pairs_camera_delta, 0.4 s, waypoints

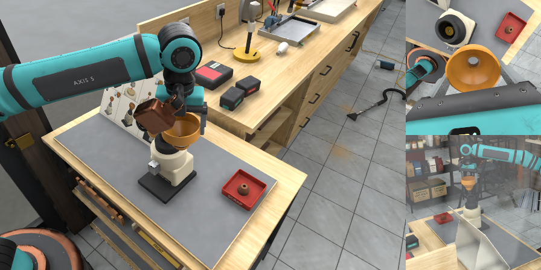R -58 -17 695, -4 73 68, 100 4 2, 101. Camera 807, 4 -73 -69

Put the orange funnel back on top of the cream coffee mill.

position x=-44 y=-63 z=+49 rotation rx=+0.3 ry=-0.2 rz=+0.1 grip=-5
